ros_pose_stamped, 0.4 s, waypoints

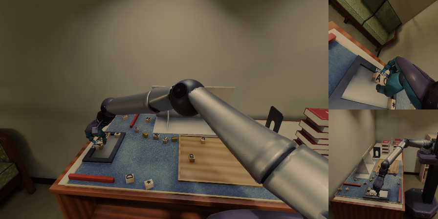R 538 611 57, 21 -3 -98, 12 99 0, 26, tips 15 19 124, 15 76 125, 7 43 67, -10 40 58, -22 40 53. Base. Camera -78 238 544, 89 8 -44, 9 -100 -1
pose: {position: {x: 0.5378, y: 0.6109, z: 0.0574}, orientation: {x: 0.060, y: 0.993, z: -0.007, w: 0.104}}
gripper: {position: 0.0255}
thumb: {thumb_x: 0.0148, thumb_y: 0.0192, thumb_z: 0.1244}
index: {index_x: 0.0154, index_y: 0.0760, index_z: 0.1252}
middle: {middle_x: 0.0066, middle_y: 0.0434, middle_z: 0.0669}
ring: {ring_x: -0.0099, ring_y: 0.0401, ring_z: 0.0584}
little: {little_x: -0.0216, little_y: 0.0400, little_z: 0.0534}
base: {forward: 0.0000, left: 0.0000, turn_left: 0.000}

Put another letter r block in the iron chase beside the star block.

pose: {position: {x: 0.5340, y: 0.5403, z: 0.0874}, orientation: {x: -0.082, y: 0.993, z: 0.005, w: 0.086}}
gripper: {position: 0.0272}
thumb: {thumb_x: 0.0148, thumb_y: 0.0180, thumb_z: 0.1244}
index: {index_x: 0.0154, index_y: 0.0754, index_z: 0.1251}
middle: {middle_x: 0.0066, middle_y: 0.0434, middle_z: 0.0738}
ring: {ring_x: -0.0099, ring_y: 0.0401, ring_z: 0.0634}
little: {little_x: -0.0212, little_y: 0.0389, little_z: 0.0587}
base: {forward: 0.0000, left: 0.0002, turn_left: 0.000}
